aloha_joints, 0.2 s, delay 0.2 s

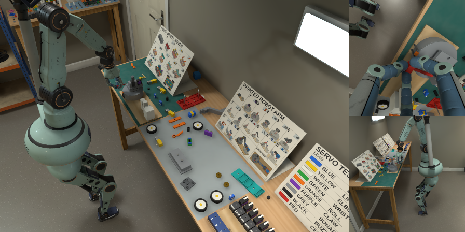R joints -21 3 137 -10 26 29, 307 111 966, 12 1 -99, 99 1 12, 8, tips 0 -6 145, 14 6 145, -13 6 146. Torso joints 278. Base. Camera -24 -1212 2008, 34 63 -70, 88 -48 -1
[-0.362, 0.045, 2.398, -0.180, 0.458, 0.505, 0.06, 0.000, -0.006, 0.145, 0.014, 0.006, 0.145, -0.013, 0.006, 0.146, 0.278, 0.000, 0.000, 0.000]

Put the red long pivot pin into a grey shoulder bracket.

[-0.355, 0.077, 2.387, -0.187, 0.439, 0.506, 0.00, 0.000, -0.001, 0.143, 0.005, 0.003, 0.141, -0.003, 0.002, 0.141, 0.278, 0.000, 0.000, 0.000]
